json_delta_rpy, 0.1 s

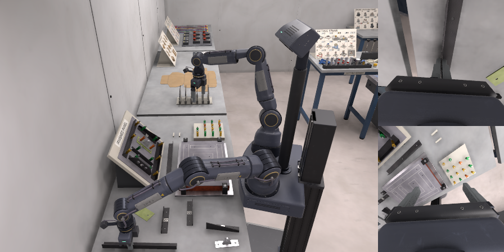R 481 -296 1177, 0 0 -100, -22 -98 0, 110. L 566 538 867, 0 0 -100, 24 -97 -1, 2. Base. Camera 78 1213 1966, 25 -80 -54, -96 -28 -3

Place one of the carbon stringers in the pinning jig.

{"left": {"position": {"x": -0.5, "y": -1.2, "z": 6.1}, "grip": 0.00}}
